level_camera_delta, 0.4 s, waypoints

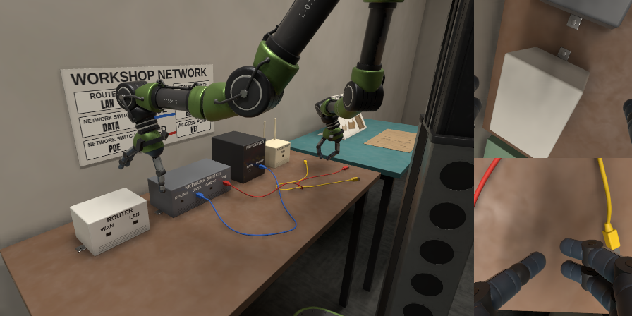R 423 460 1273, -21 98 7, -92 -22 34, 13, tips 0 -15 145, 12 15 146, -12 14 146. L -277 339 765, -30 94 15, 84 34 -42, 126, tips 0 75 145, 12 -74 147, -12 -74 147. Base. Camera 514, 0 35 94, 100 0 0

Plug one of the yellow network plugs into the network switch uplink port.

R448501524505469507501t500499501i500500501m500501501 L500500500 B500500500
